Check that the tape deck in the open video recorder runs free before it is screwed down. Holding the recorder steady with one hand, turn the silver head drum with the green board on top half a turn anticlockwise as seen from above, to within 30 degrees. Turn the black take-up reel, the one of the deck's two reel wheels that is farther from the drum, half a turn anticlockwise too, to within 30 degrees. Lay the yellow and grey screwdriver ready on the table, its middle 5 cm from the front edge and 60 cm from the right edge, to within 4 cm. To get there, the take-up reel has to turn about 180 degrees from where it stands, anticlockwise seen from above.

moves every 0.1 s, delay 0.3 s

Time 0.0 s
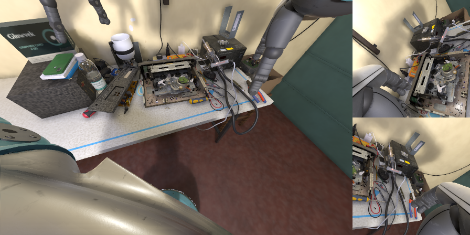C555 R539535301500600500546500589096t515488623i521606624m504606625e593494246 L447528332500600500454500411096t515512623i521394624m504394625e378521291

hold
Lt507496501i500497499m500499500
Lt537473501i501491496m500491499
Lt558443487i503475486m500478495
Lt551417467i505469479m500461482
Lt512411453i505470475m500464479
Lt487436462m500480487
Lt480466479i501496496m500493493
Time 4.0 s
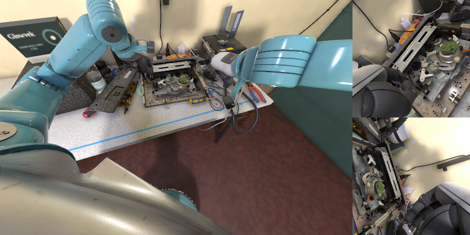C555 R538569336528586543446477581039t515520624i521574626m504573625e598518257 L471577348503599484498484401000t533422594i529390622m505460564e406562318

R500520520505484492500 L530503522496487500500e534488514
R500520519505483492500 L530504522496487499500e535491512
R501519519504483493500 L530503522496487499500e537492510
R500519520504484493500 L530503521496487500500e539493507
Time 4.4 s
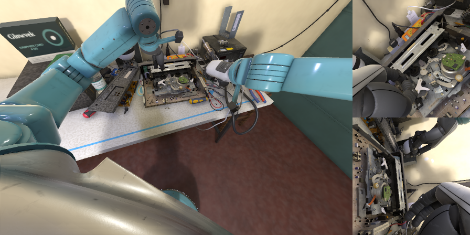C555 R538577345526580554426481564039t515520624i521574626m504573625e597523259 L484579357506598479518478404000t533422594i529390622m505460564e422557326

R500519520505484492500 L530503521497487500500e541492504
R500520520505484492500 L530504521497486500500e540487503
R501520520505484492500 L530504522496486499500e540480502
R501521521504484492500 L529506521496487499500e541481499
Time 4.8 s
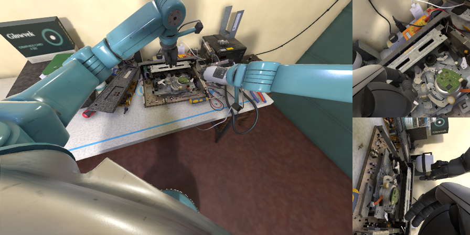C555 R537584354520573565411487543039t515520624i521574626m504573625e593524263 L497580366510596474535472411000t533422594i529390622m505460564e438553331

R502523526503486494500e469516517 L522512516498490499500e533491496
R501525529503490495500e468531517 L514521510499494500500e522502495
R501524526502495497500e472535513 L507523506
R502517520501498499500e478531509 L503518502
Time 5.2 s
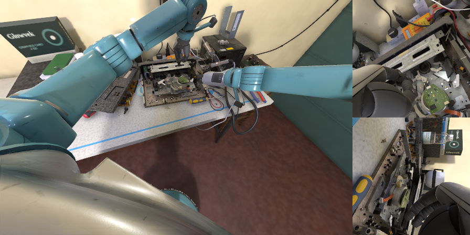C555 R538593363512567573402496520039t515520624i521574626m504573625e583525269 L510581375516594471552467422000t533422594i529390622m505460564e455546331

R502508511 L500509500
R501503504
L500500500
hold
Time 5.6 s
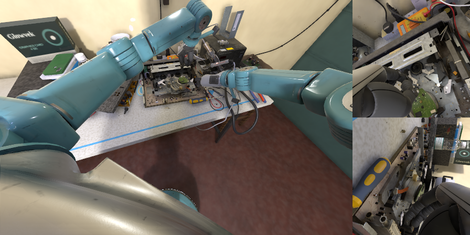C555 R538602374507564576400500510039t515520624i521574626m504573625e571538274 L514590378517594470557466425000t533422594i529390622m505460564e462548329

hold
R499507501 L501504501
R498515501 L501509502
R498519502e495522500 L502512503
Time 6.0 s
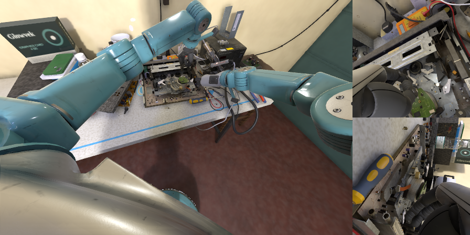C555 R538603375507564576400500510039t515520624i521574626m504573625e570540275 L514590378517594471556466425000t533422594i529390622m505460564e461548330

R499517502t500503500i500496499m500498500e495522499 L503513503
R500511501t500505500i500494499m500496500e496514499 L502513502500499500500
Rt500505500i500495500 L501513502
Rt500505500i500496500m500496500 L500512501
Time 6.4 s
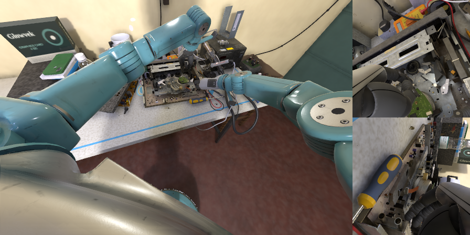C555 R538609375507564576400500510039t515520624i521574626m504573625e568545275 L514594379517594471556466425000t533422594i529390622m505460564e462549329

Rt500504500i500497500m500496500 L500510499
Rt500504500i500495500m500496500 L500508498
Rt500504500m500496500 L499507498
Rt500504500i500496500m500496500 L499507499
